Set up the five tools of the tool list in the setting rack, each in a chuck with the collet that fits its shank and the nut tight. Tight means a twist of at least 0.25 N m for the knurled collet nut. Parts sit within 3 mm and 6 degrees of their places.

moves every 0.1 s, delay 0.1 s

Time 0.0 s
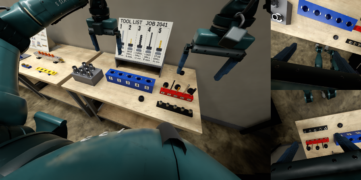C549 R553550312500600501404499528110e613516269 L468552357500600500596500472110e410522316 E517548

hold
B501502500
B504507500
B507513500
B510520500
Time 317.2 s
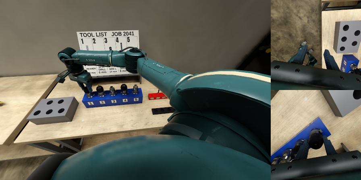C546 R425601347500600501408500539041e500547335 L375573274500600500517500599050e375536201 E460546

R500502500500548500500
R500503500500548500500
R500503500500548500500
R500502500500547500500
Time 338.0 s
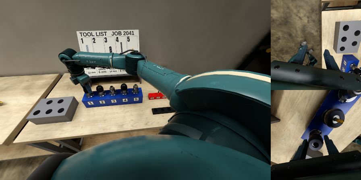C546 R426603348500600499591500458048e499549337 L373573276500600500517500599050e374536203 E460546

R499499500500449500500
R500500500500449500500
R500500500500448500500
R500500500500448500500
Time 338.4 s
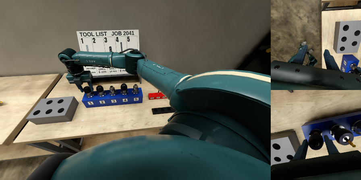C546 R426603349501600500595499532048e499548337 L373573276500600500517500599050e374536203 E460546

R500500500500449500500
R500500500500449500500
R500500500500448500500
R500500500500448500500
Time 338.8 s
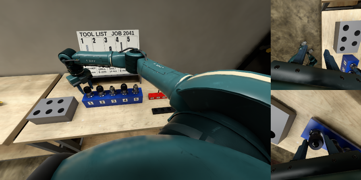C546 R425602350501600500545499589048e499547337 L373573276500600500517500599050e374536203 E460546

R500500500500448500500
R500500500500448500500
R500500500500448500500
R500500500500449500500
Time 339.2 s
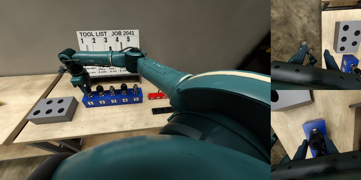C546 R424603350501600501479499598048e499547337 L373573276500600500517500599050e374536203 E460546

R500500500500449500500
R500500500500448500500
R500500500500448500500
R500500500500449499500
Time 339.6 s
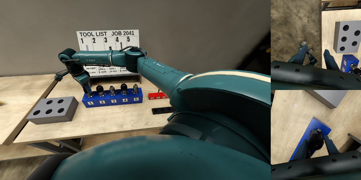C546 R423602349500600501412499548048e499546338 L373573276500600500517500599050e374536203 E460546

R500500500500448499500
R500500500499448500500
R500500500499448500500
R500500500500448500500
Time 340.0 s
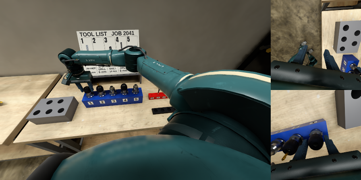C546 R423603348500600500402500482048e499546337 L373573276500600500517500599050e374536203 E460546

R500500500500450500500
R500499500500459500500
R500500500500471500500
R500500500500484500500
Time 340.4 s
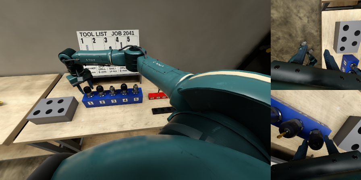C546 R424602347499600500441500419048e499545338 L373573276500600500517500599050e374536203 E460546

hold
hold
R500500500500500500495
hold
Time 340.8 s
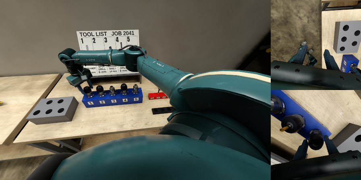C546 R424602347500600500449500414048e499545338 L373573276500600500517500599050e374536203 E460546

hold
R500500500500501500495
hold
R500500500500500500495
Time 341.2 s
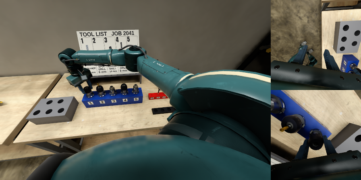C546 R424602347499600500448500414041e499545338 L373573276500600500517500599050e374536203 E460546

hold
R500500500500500500495
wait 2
R500500500500522500500
R500500500500544500500
R500500500500553500500
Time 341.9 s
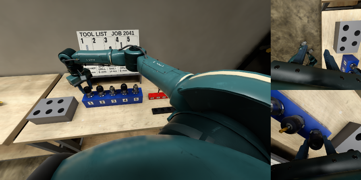C546 R424602347499600500438500421041e499545337 L373573276500600500517500599050e374536203 E460546

R500500500500553500500
R500500500500554500500
R501500500500554500500
R500500500500553500500
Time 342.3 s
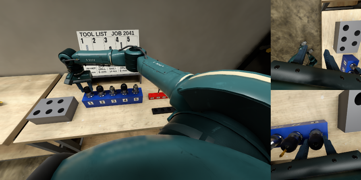C546 R423602348500600500400500499041e499546338 L373573276500600500517500599050e374536203 E460546

R500501500500554500500
R500501500500554500500
R500501500500551500500
R501500500500543500500
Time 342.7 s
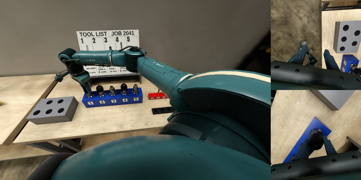C546 R423603349500600501429500571041e499546338 L373573276500600500517500599050e374536203 E460546

R501500500500533500500
R501500500500528500500
R501500500500527499500e500504499
R501500500500526499500
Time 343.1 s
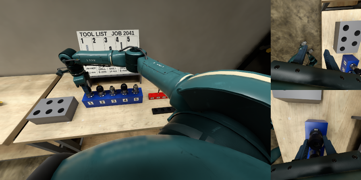C546 R424603350500600501467499594041e499546338 L373573276500600500517500599050e374536203 E460546

R501500499500526500500
R501500499500527500500
R500500500500527500500
R500500500500527499500
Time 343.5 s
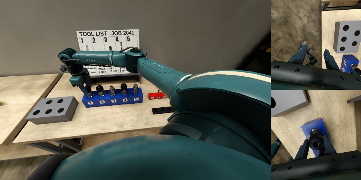C546 R424602350500600501511499599041e499547337 L373573276500600500517500599050e374536203 E460546

R500500500500498500500
hold
hold
hold
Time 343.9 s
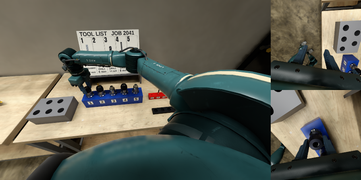C546 R424602350500600500515500599041e499547337 L373573276500600500517500599050e374536203 E460546

hold
R500500500500490500500
R500499500500480500500
R500499500500476500500
R500499500500478500500
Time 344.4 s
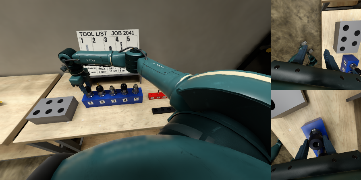C546 R424602350500600500496500600041e499547337 L373573276500600500517500599050e374536203 E460546

R500499500500486500500
hold
hold
hold
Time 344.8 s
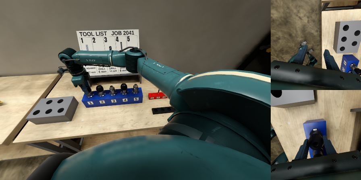C546 R424602350500600501479500598041e499547337 L373573276500600500517500599050e374536203 E460546

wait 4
R500498500500500500515
R500498500500500500513
hold
hold
